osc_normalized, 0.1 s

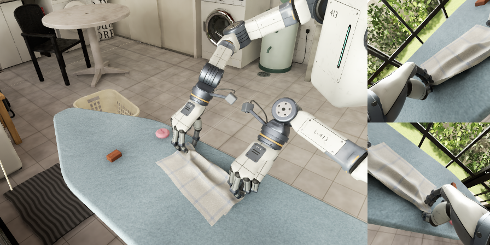R 486 22 894, -1 0 -100, 83 56 -1, 23, tips 15 27 125, 24 65 125, 7 66 125, -10 40 66, -21 39 60. L 368 210 894, 5 4 -100, -83 -55 -7, 0, tips 16 -43 122, 23 -56 125, 6 -56 124, -10 -43 56, -22 -42 51. Camera 516 680 1440, -2 -82 -57, -100 6 -5

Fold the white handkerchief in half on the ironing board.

[0.000, 0.000, 0.000, 0.000, 0.000, 0.000, 0.53, 0.000, 0.000, 0.000, 0.000, 0.000, 0.000, 0.000, 0.000, 0.000, 0.000, 0.000, 0.000, 0.000, 0.000, 0.000, -0.006, -0.005, 0.005, -0.006, 0.008, 0.000, 0.87, -0.003, 0.041, 0.009, 0.003, -0.027, 0.006, 0.000, -0.022, 0.006, 0.000, 0.004, 0.014, 0.000, 0.004, 0.017]
